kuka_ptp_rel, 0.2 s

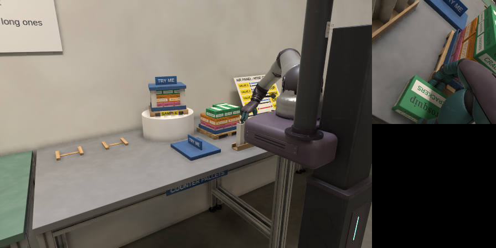R joints 46 80 22 41 6 84 -130, 552 -291 863, 0 0 -100, -1 100 0, 53, tips 15 9 124, 24 77 125, 6 77 125, -10 41 58, -21 41 53. Torso joints 758. Base. Camera -390 695 1275, 82 -48 -29, -51 -86 -3

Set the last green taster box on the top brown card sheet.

PTP_REL {A1 0.10, A2 -0.44, A3 0.06, A4 0.07, A5 0.02, A6 0.36, A7 0.11}
GRIP(38.2)
